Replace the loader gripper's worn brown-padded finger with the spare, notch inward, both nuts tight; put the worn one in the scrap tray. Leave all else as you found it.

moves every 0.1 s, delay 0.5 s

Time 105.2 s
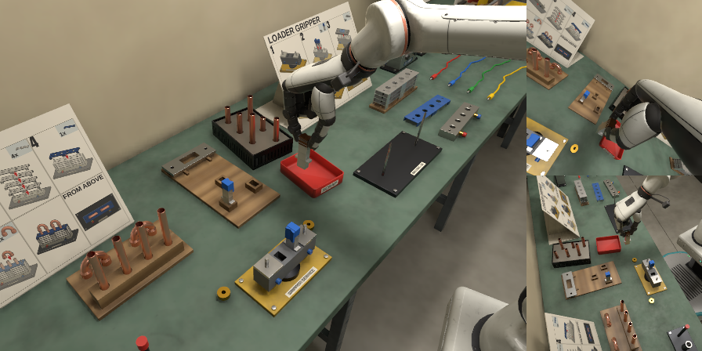C541 R524623425500600499427501568006t521546677i523583678m509563590r486560580l469559572e621543329

R508541527
R506543515
R505537505
R502524501t503520494m500501499r500501499
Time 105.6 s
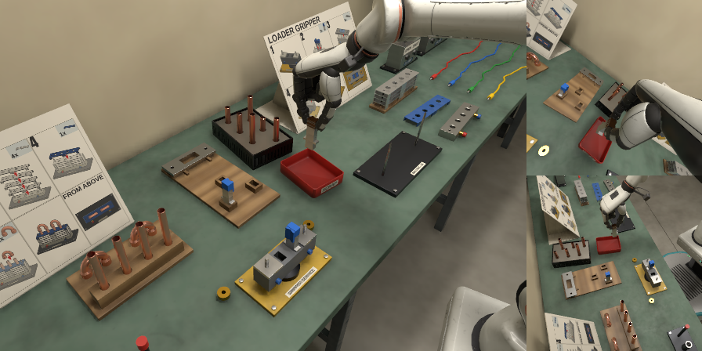C541 R531627447500600499427501568006t521546677i523583678m509563590r486560580l469559572e612543340

R501513499
R500504499
hold
hold
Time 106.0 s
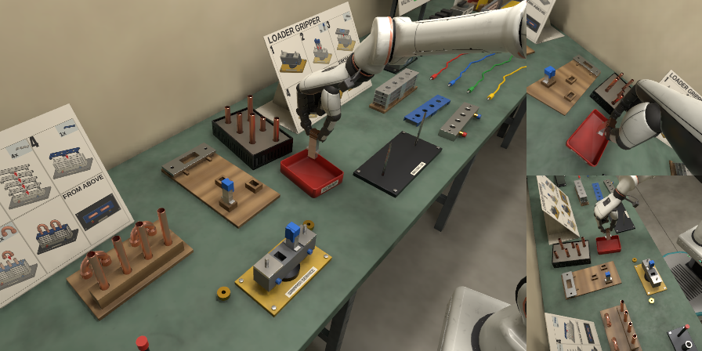C541 R534645457501600499426501568006t521546677i523583678m509563590r486560580l469559572e607546352

hold
hold
hold
R500499498
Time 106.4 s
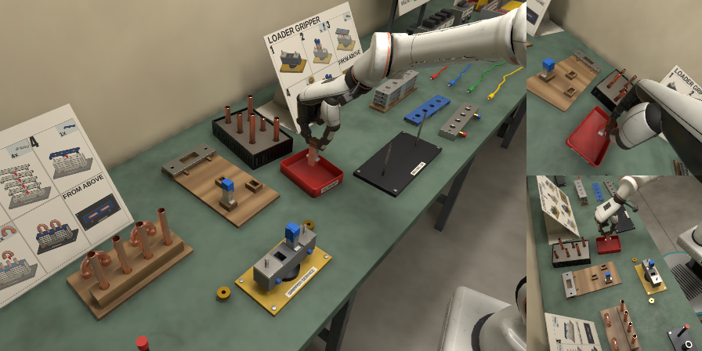C541 R535650458500600500427500568006t522546677i523583678m509564589r486561580l469559572e606546354

hold
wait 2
R501504500
R501510500
R500516501
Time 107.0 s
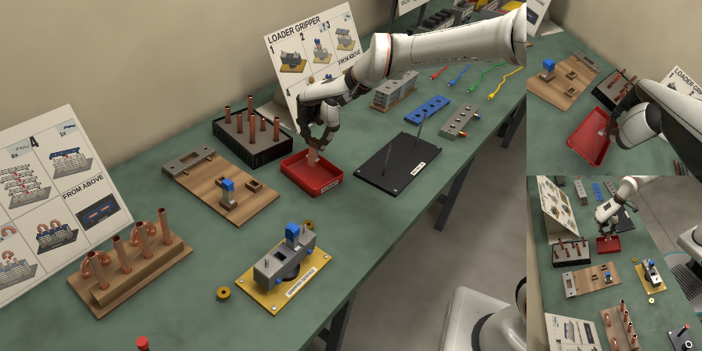C541 R534650457500600500427500568006t522546677i523583678m509564589r486561580l469559572e606546354

R499519501
R500517500
R500511498t503515496i502486496
R500504499t501505499i501495499
Rt500499500i500501500
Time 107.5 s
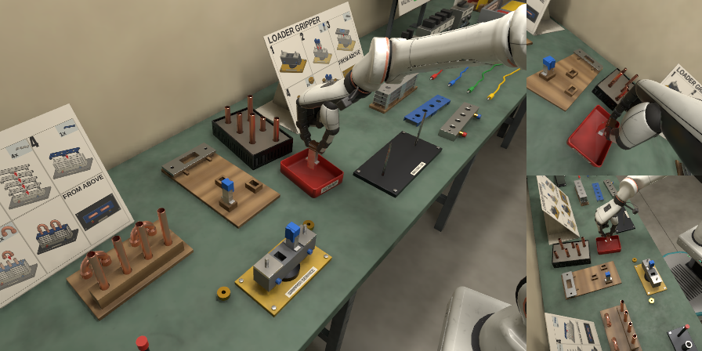C541 R534653458500600500427500568006t522546677i523583678m509564589r486561580l469559572e606546355

R501498500t499498500
Rt500498500i500501500
Rt500498500i500502500
Rt500495499i499507499m500499502r500499502l500499502
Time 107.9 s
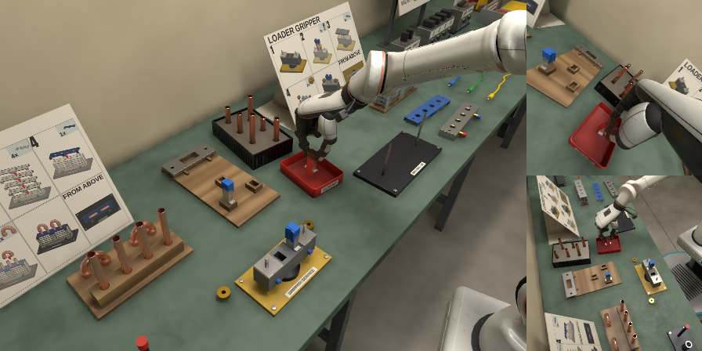C541 R534660458500600500427501568007t522546677i523584679m509564589r486561580l469559572e604547358

Rt500491499i499511499m500500503r500500505
Rt500493500m500500507r500498505l501497507
Rt499498500i499505500m500496509r500497509l501498504
Rm500498510l501498508
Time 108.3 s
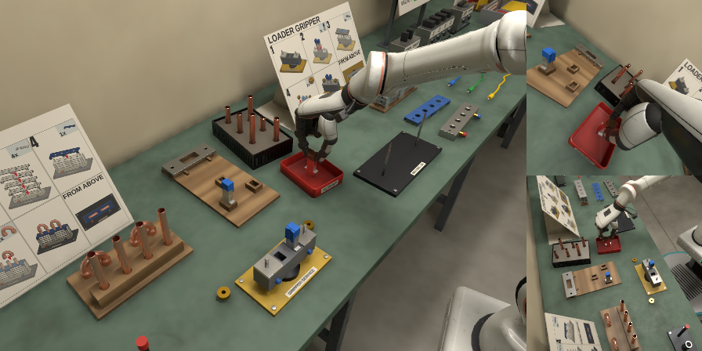C541 R534660458500600500427500568010t522543677i523585679m509564589r486561580l469559572e604548358

Rt500501500m499501505r500499507
Rm499502505r500500503l501499505
Rm500500503r500500502
Rm500500503r500500501l501500502
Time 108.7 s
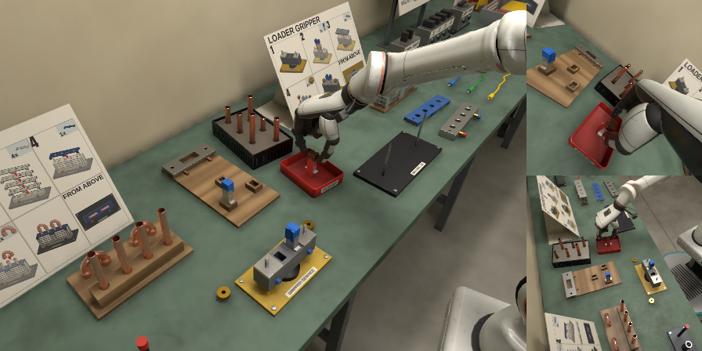C541 R534660458500600500427500568024t522535676i522596678m509564594r486559585l469557577e604547358

Rm500500502
R501493500
R501487500
R502480500
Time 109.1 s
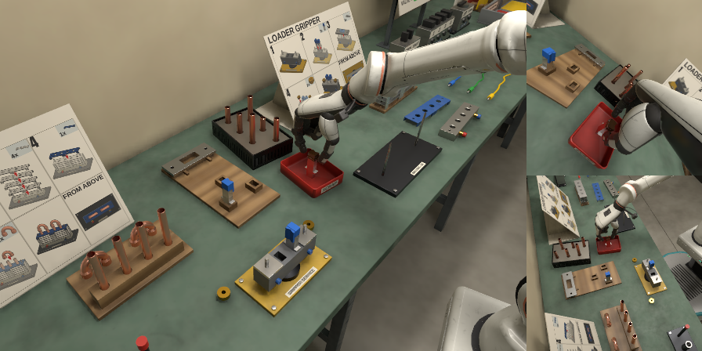C541 R534660458500600500427500568023t521536676i522597678m509562603r486557593l470555583e604547358

R502476499t500502500i500498500
R496469495t500504499i500496499l500500499
R488465491t500501500i500499500l500500499
R476468485t500504499i500496499m500500499
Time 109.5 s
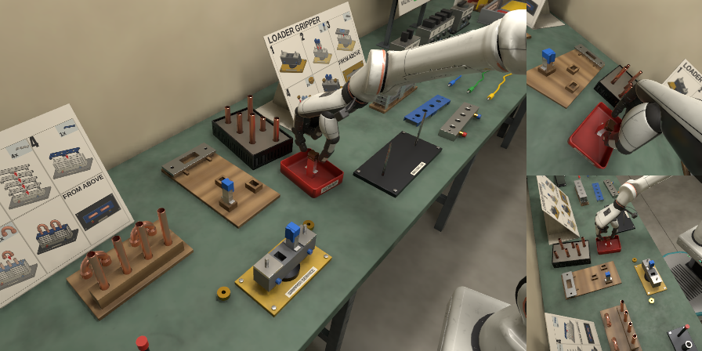C541 R534658458500600500427500568022t521536676i522597678m509562605r486557594l470555585e604547358

R467476480t501510498i501490498m500500496r500500496l500501497
R460484475t500499501i500500501m500500501r500500501l500500501
R458490472t500501500i500499500m500500501r500500501l501500500
R458495471t499494501i499505501m500500503l501500502
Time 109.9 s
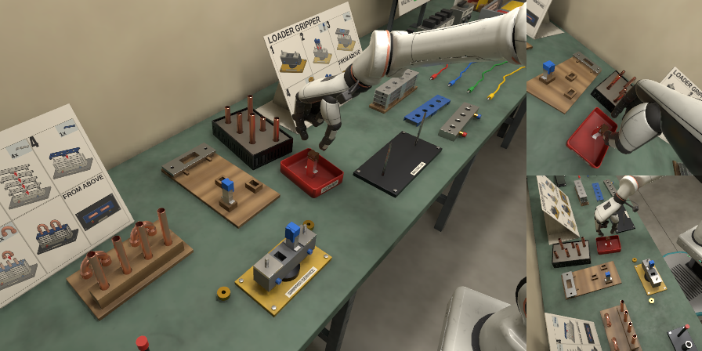C541 R533647457500600500427500568019t522538676i522595677m509562605r486557594l470555584e606546354

R460498472
R461501473l500500501
R460503474500500501500t500498501
R459507474
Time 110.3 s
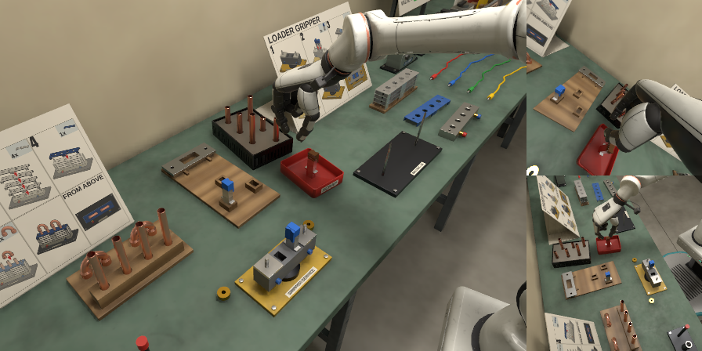C541 R517637448501600500427500568013t522542676i522592678m509562604r486557593l469556584e605545350

R462513475
R469519479
R479523485
R490520492
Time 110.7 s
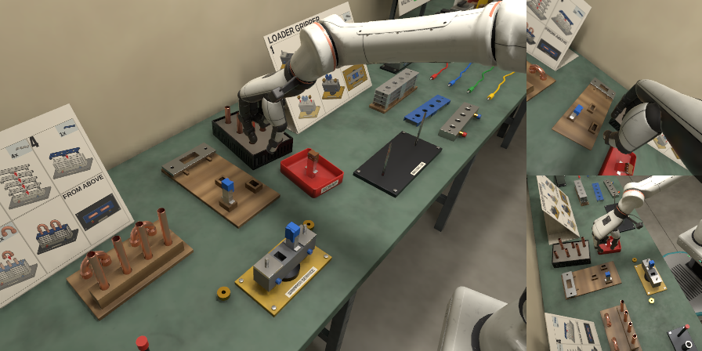C541 R499637437501600500427501568018t521538676i522594678m509562605r486557594l470556585e600546350

R497514497
R501506500
hold
hold
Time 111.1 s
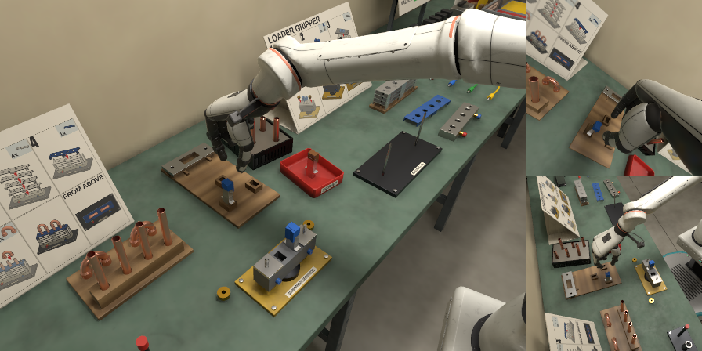C541 R484643428501600500427501568019t521537677i522595678m509562605r486557594l470556585e592549351

hold
hold
hold
hold
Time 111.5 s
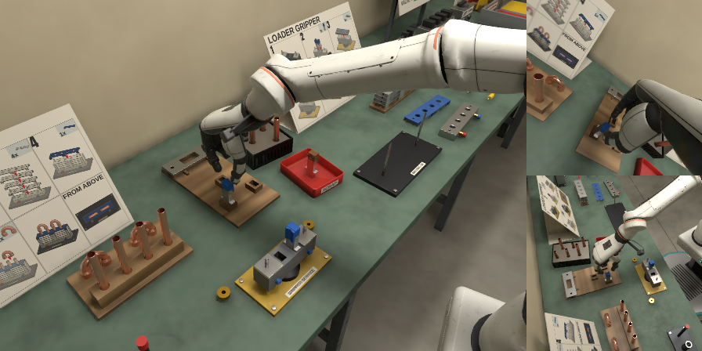C541 R481649426501600500427500568019t521537677i522595678m509562605r486557594l470556585e589550353

R502499501
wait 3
R501504499500501500500t500501500
R500509499
R500516499500501500500
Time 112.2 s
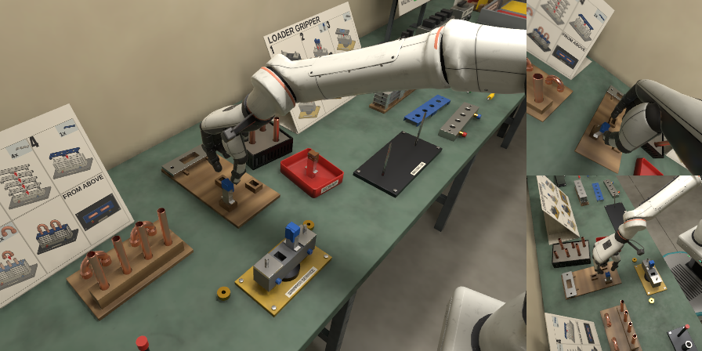C541 R481649427500600500427500568019t521537677i522595678m509562605r486557594l470556585e589550353

R500519500
R500516500
R501510499
hold
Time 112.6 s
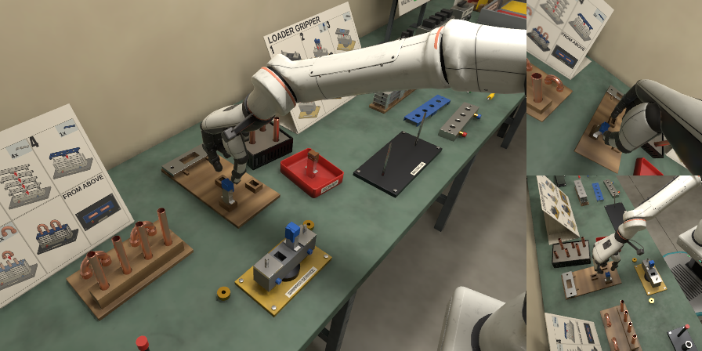C541 R481650427500600500427500569019t521538677i522595678m509562605r486557594l470556585e589550353

R501501499
hold
Rt500504500i500498500
R501499500t500506500i500496500
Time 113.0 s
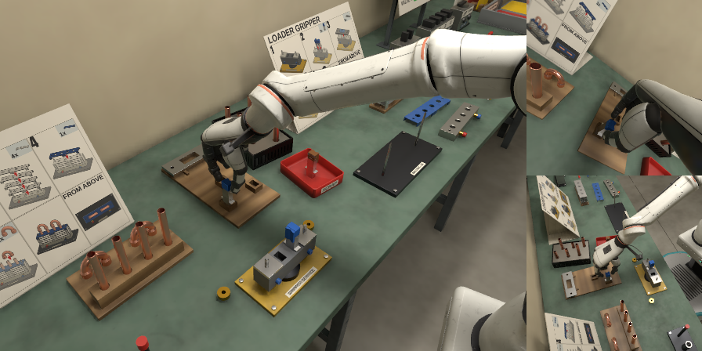C541 R481657427501600500428501569019t521538677i522595678m509562605r486557594l470556585e586551354

Rt500506500
Rt500505500i500496500
Rt500505500i500496500
Rt500505500i500496500
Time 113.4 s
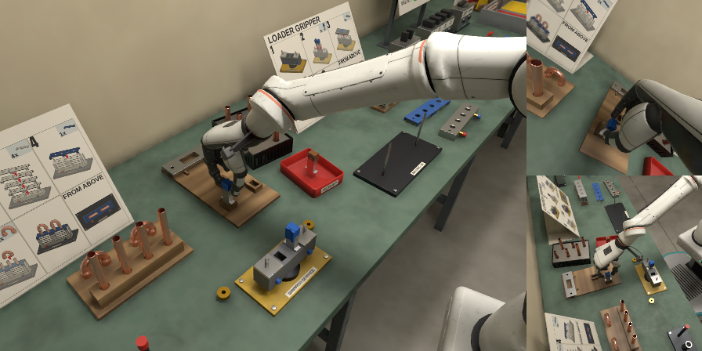C541 R481659426500600500428500569019t521538677i522595678m509562605r486557594l470556585e586551354

Rt500505500i500496500
Rt500503499i500497499
Rt501509497i501491497m500500497r500500497l501500497
Rt501516494i502484495m500499495r500500496
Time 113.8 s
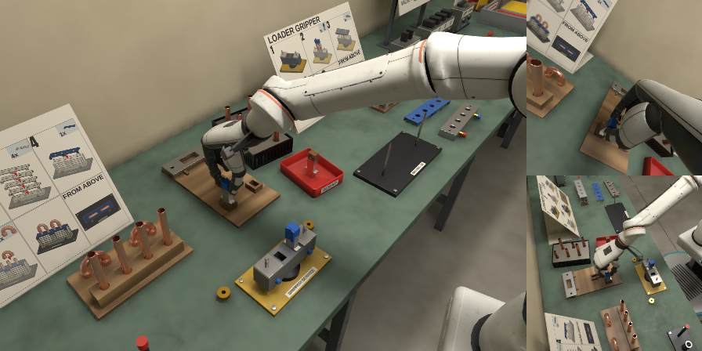C541 R481659426500600500428500569010t521545677i522591678m509562605r486557594l470556585e586551354

Rt502519494i503483495r500500496l501501496
Ri503483495m500500495r500500496l501501496
Rm500500495r500500496
Rr500501496l500501497
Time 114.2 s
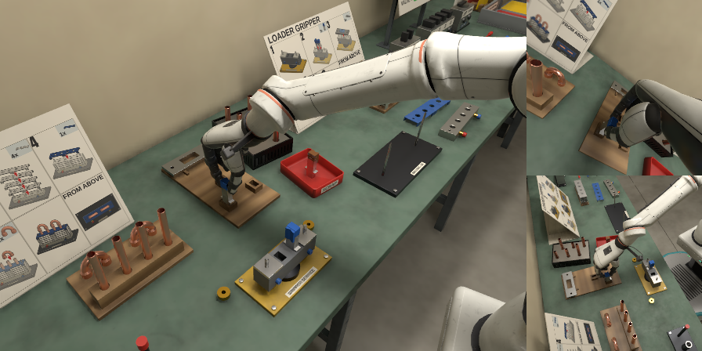C541 R481659427500600500428500569005t522548677i522588678m509562605r486557594l470556585e586551354

Rm500500496r500501496l500501497
R501498500m500500496r500501496l500501497
R501493500
R501488500m500500496r499501497l500501497
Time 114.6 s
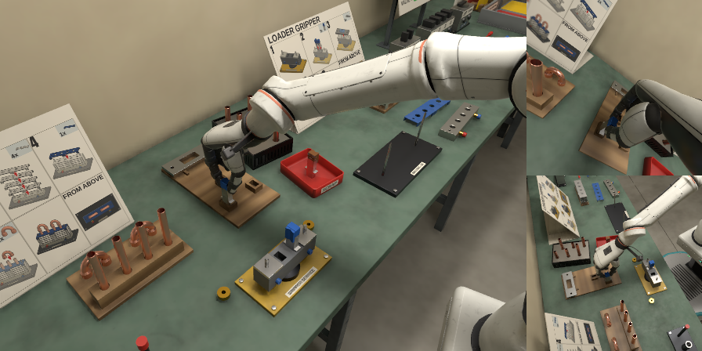C541 R481659426500600500428500569003t522549676i523587678m509561599r486557588l470557579e586551354

R501483499
R502479498m500501497r499502498l500501498
R505471494
R509466488m500502499r500502498
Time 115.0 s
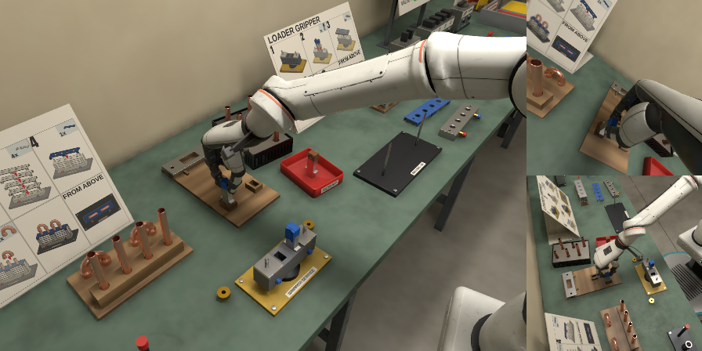C541 R481659427500600500428500569003t522549676i523587678m510562594r486558583l470558576e586551354

R515466477
R522472466
R527480460
R529487457
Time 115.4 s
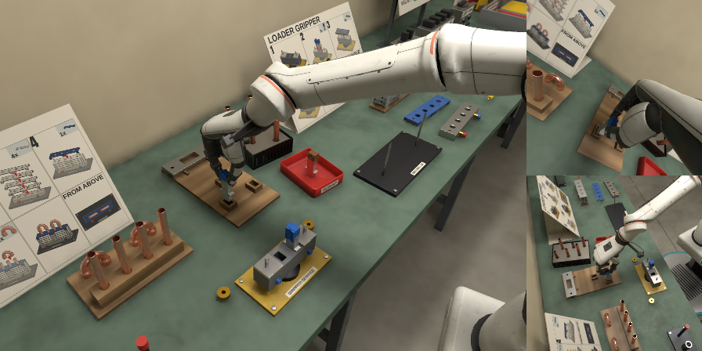C541 R481652426500600500428500569004t522549676i523587678m510562590r486559581l469559573e588550353

R529494455499499499500
R529498454
R530500454
R530500455
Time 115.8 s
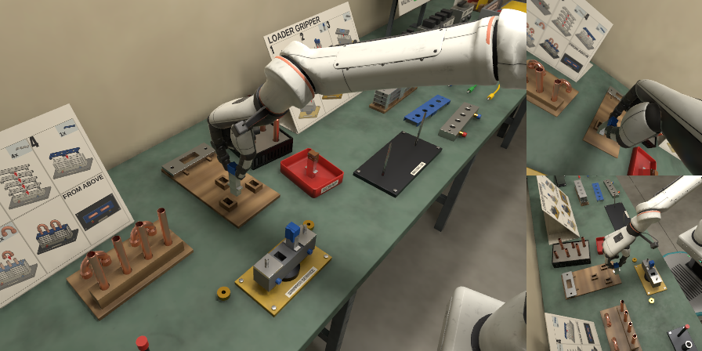C541 R487639417500600501428499569005t522549676i522587678m510564589r486561579l469559573e599546344

R527500460
R522501467499499498500
R514509479
R506517492
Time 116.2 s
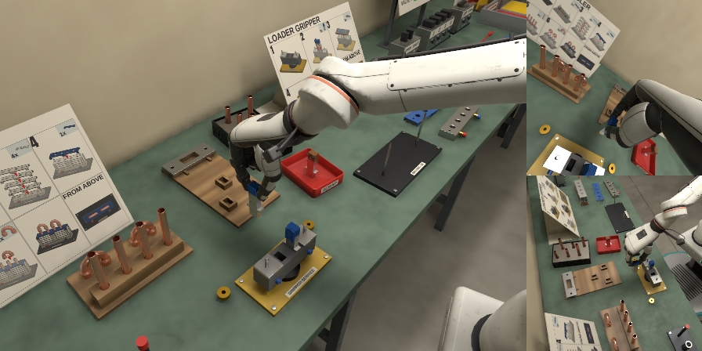C541 R500635394499600501427498569005t522549676i522587678m510564589r486561579l469559572e616543334

R503520498
R502515500498499499500
R501508500
R500502500
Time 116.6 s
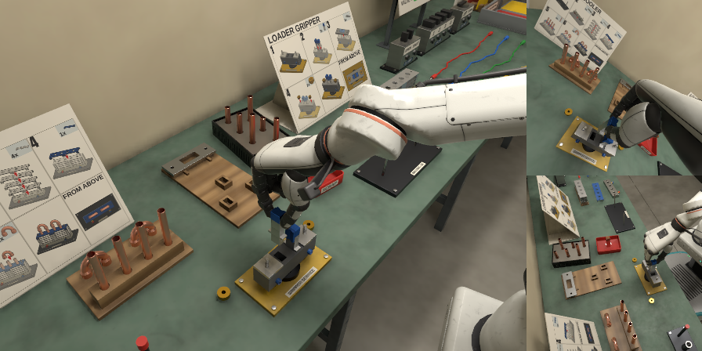C541 R510636378499600502427498568005t522549676i522587678m510564589r486561579l469559572e632544328

hold
hold
hold
hold
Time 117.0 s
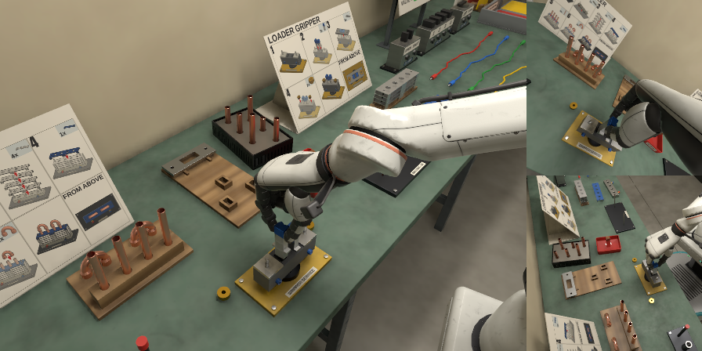C541 R511643377501600500427501568005t522549676i522587678m510564589r486561579l469559572e631544328

R500500501
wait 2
R500499500501500501500
hold
R501499500
R503501500502501502500
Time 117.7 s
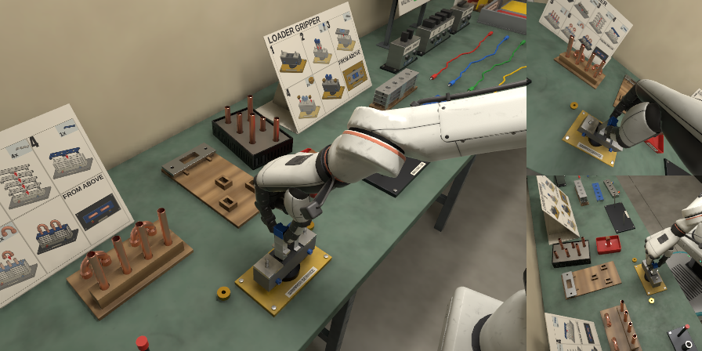C541 R511643377501600500427501568005t522549676i522587678m510564589r486561579l469559572e631544329

R503503499505501504500
R502505498
R501506499
R500507501
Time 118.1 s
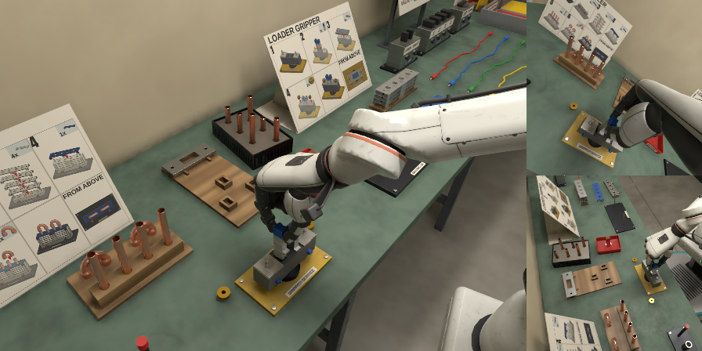C541 R511643377500600501427500568005t522549676i522587678m510564589r486561579l469559572e631544329

R500506501
R501504500
R501501500
hold
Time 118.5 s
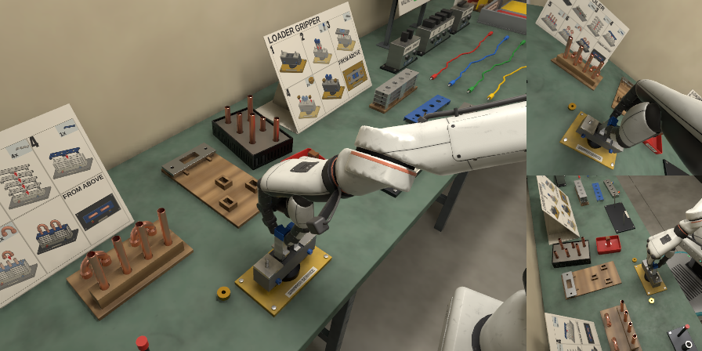C541 R511645377497600505427494568005t522549676i522587678m510564589r486561579l469559572e634545328

hold
R500502500
R500505500
R501506501
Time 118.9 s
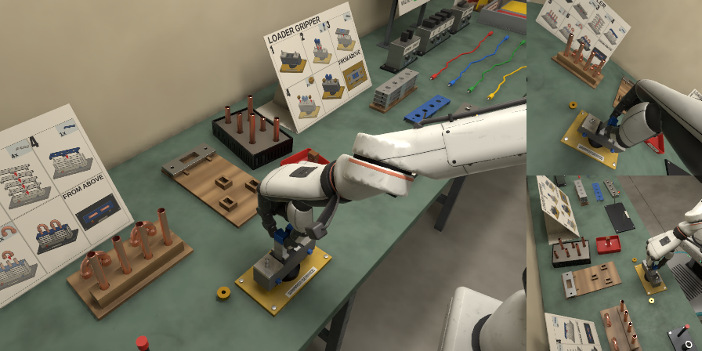C541 R511647377497600505427494568005t522549676i522587678m510564589r486561579l469559572e632544329

R501504501t502513496i502487496
R500502501t501504499i501495499
Rt500499500i500501500
Rt500499500
Rt500499500i500502500
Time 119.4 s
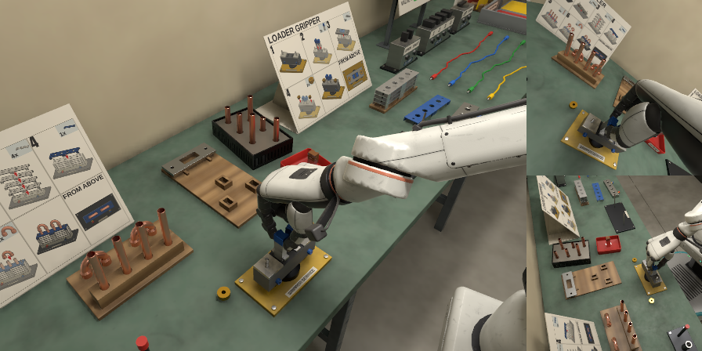C541 R511649377497600505427494568005t522549676i522587678m510564589r486561579l469559572e632544329

Rt500498500i500502500
Rt500493500i499506500m500499502r500499502l500499502
Rt500490500i499507500m499501505r500496504l500500504
Rt500493500i499504500m499500507r500498508l500499505
Rm500496508r500499506l502496505
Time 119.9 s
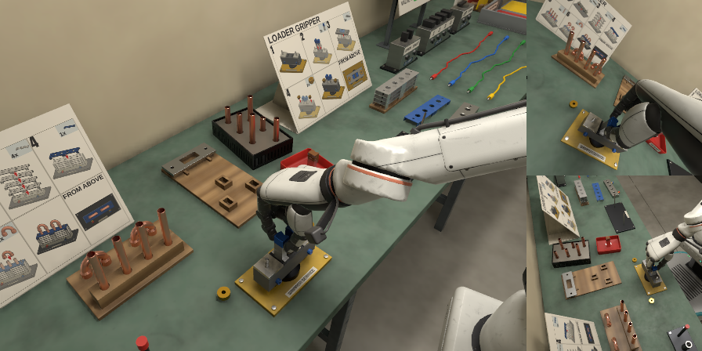C541 R511650377497600505427494568008t522547677i523588678m510564589r486561579l469559572e631544329

Rm500498509r500500504l501497506
Rm500500507r500500503l500500504
Rm500502505r500500503l500501504
Rr500500503
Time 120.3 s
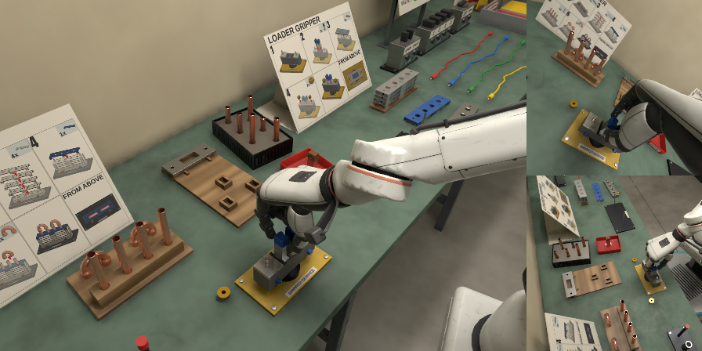C541 R511650377497600505427494568019t522539677i522595678m509564593r486558583l469559575e631544329

Rm500500502r500500503
R501499500r500500503l501499501
R501496500
R501492500
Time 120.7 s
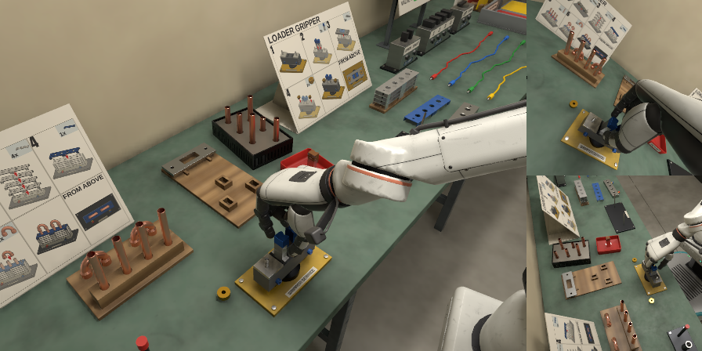C541 R511650377497600505427494568020t521538677i522596678m509561602r486557589l469556581e631544329

R500485500
R499481501
R500484500
R501490500
R501494500
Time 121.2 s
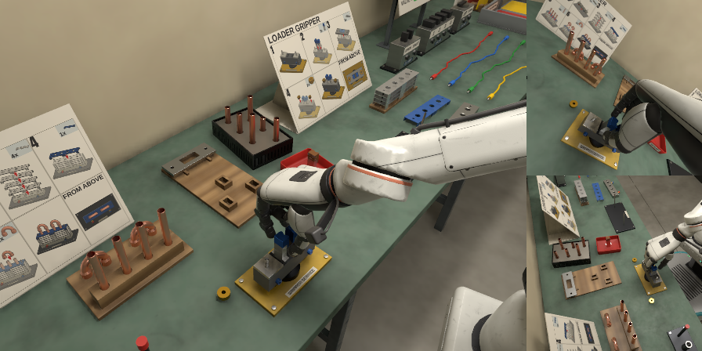C541 R511649377497600505427494568020t521537677i522595678m509562605r486557593l470556584e631544329

hold
hold
hold
Rt500499500i500502500m499500501
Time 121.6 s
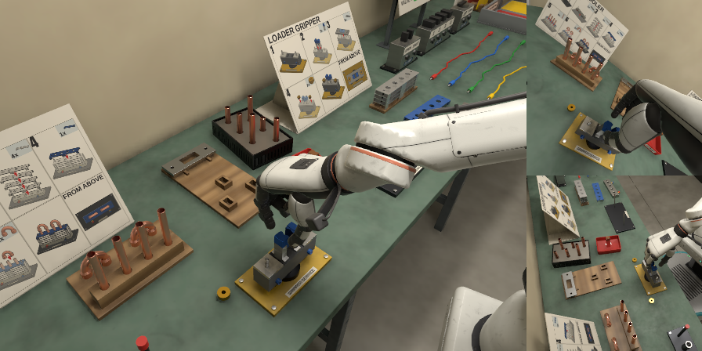C541 R511643377497600505427494568020t521538677i522595678m509562605r486557593l470555584e634545328

Rt500488503i500515503m499501513
Rt499469503i505534503m497518547
Rt500456499i506539500m497557566
Rt500461496i507531497m498574555
Ri508520496m503560522
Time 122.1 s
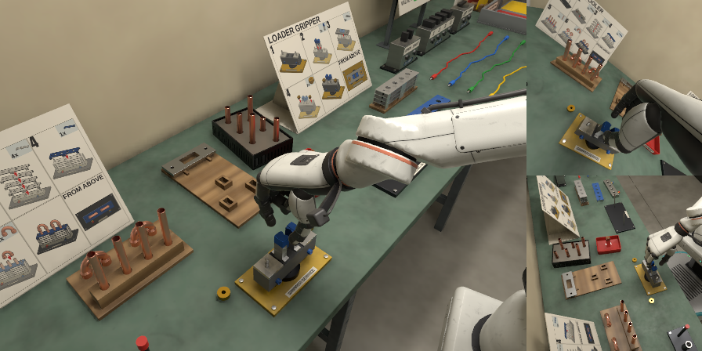C541 R511641377497600505427494568020t521538677i522595678m509562605r486557593l470555584e635545328

Rt500490498m504535503
Rm502516499
hold
hold
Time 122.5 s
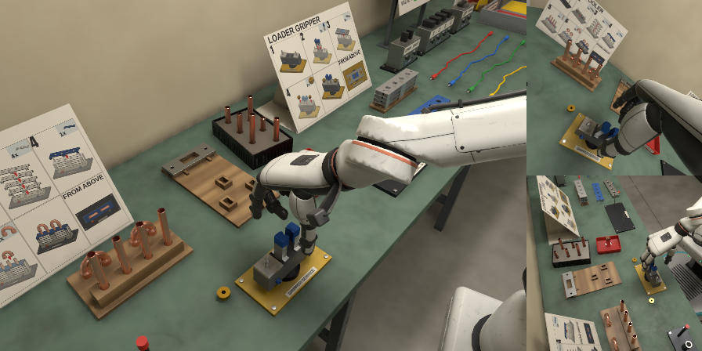C541 R511641377497600505427494568075t521508680i526628681m506581655r486557593l470555584e635545328

Rm500501500
hold
hold
hold
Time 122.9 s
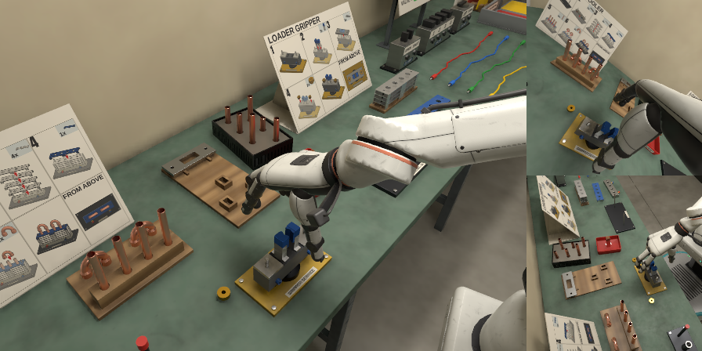C541 R511641377497600505427494568136t521484675i534648677m509647678r486557593l470555584e635545328

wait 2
R498496504t500507502i500496501m500498500
R494492510t500512502i500490501m500492500
R486491521t500515501i500487501m500488500
R479493532t500511500i500489500m500488500
R474496539499500500500t500509500i500490500m500488500
R472497542t500510500i500490500m500488500
R472498543500500500500t500511500i500490500m500488500
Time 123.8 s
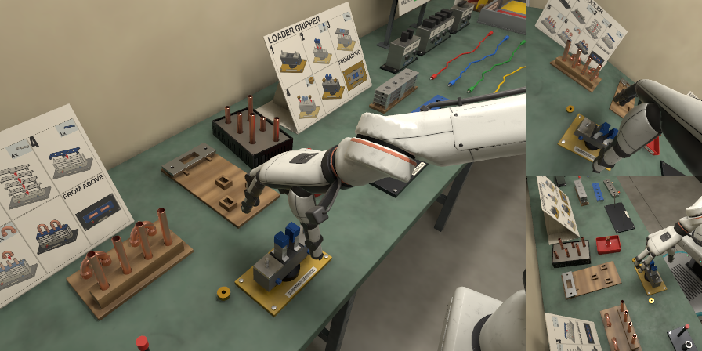C541 R510640378497600505427494568136t521488676i534645678m509648678r486557593l470555584e634545328

R473499543t500510500i500490500m500488500
R473499543t500509500i500490500m500488500
R471498544501501501500t500509500i500489500m500489500
R470498544t500508500i500496500m500495500
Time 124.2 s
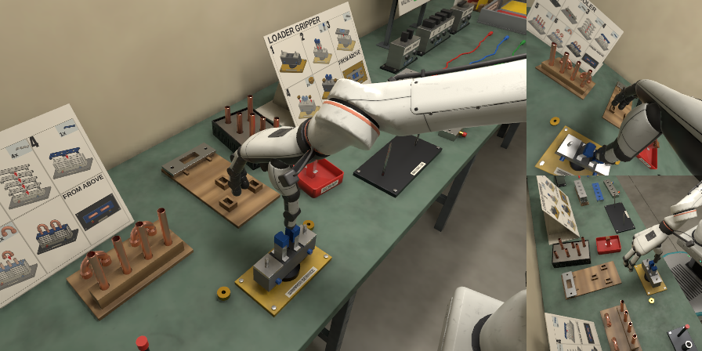C541 R501638392498600503427496568106t521503677i533629679m509632678r486557593l470555584e623543331

R470499543500501501500t500502500i500496500m500496500
R472498541500500501500t500502500
R474498543501500501500t500501499i500497499
R474499542t501510499i500494499m500494499r500500497l500501497
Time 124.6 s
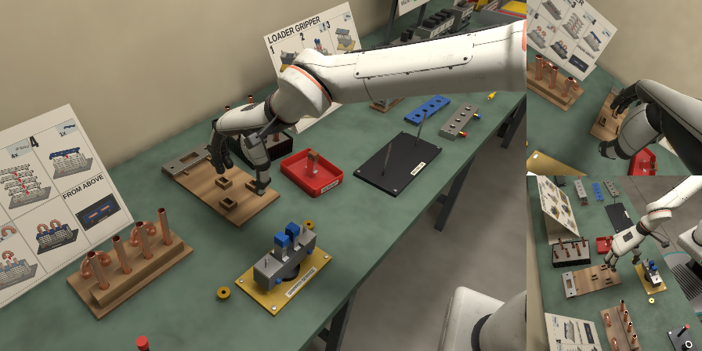C541 R489637411499600502427497568078t521516677i533616679m508616678r486557593l470555584e605544340

R473500542501501501500t500501500i500500499m501500500r500500501l500500501
R473501541i500502500r500500501l500500501
R473504542500500501500m500503500
R473511540
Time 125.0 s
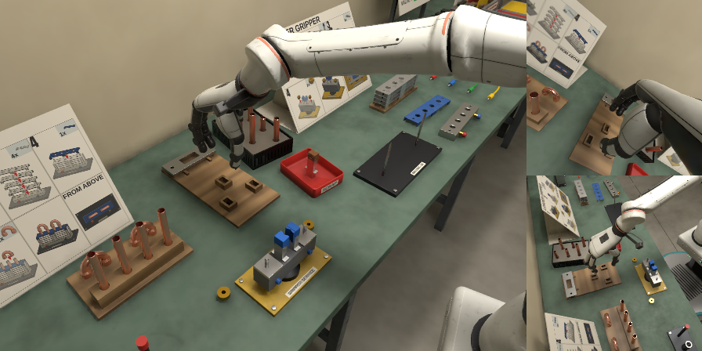C541 R477637431500600501427499568068t521521677i533611679m508610678r486557593l470555584e589549352

R475519538
R477528532501501501500
R481535526
R487539517501500501500
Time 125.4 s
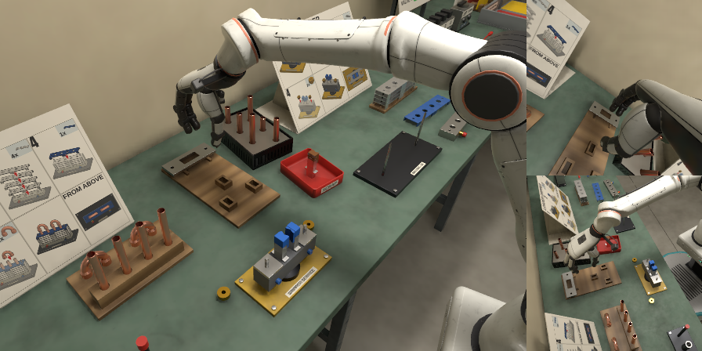C541 R465638449500600501427500569064t521524677i533610678m509610678r486557594l469556585e576560365

R492537510
R496527505
R499518502
R501507500
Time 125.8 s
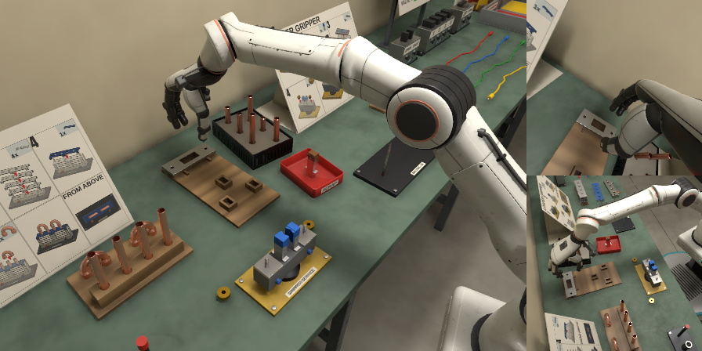C541 R455648465501600499427501569066t521523677i533610678m509610678r486557594l469556585e563578378

R501501499
hold
hold
hold
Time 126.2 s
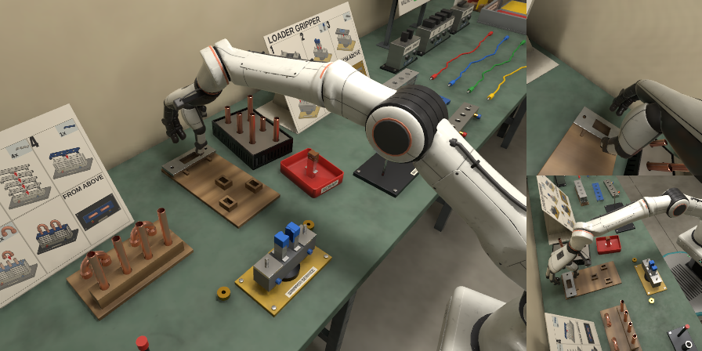C541 R452661470501600500427501568066t521523677i533610678m509610678r486557594l469556585e558588384

hold
hold
R501498498
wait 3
R501504499
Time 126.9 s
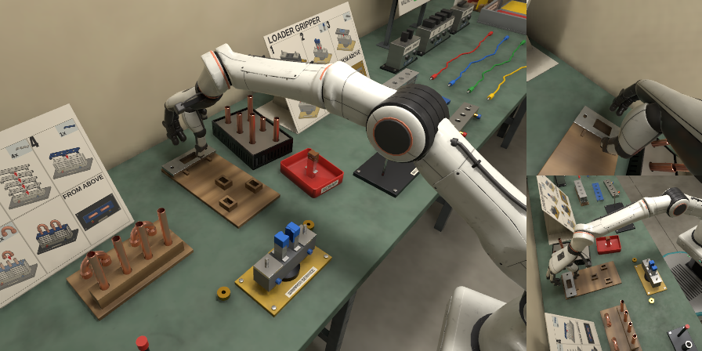C541 R452663470500600500427500569066t521523677i533610678m509610678r486557594l469556585e558588384

R501509499
R502515499
R502517499
R502516499
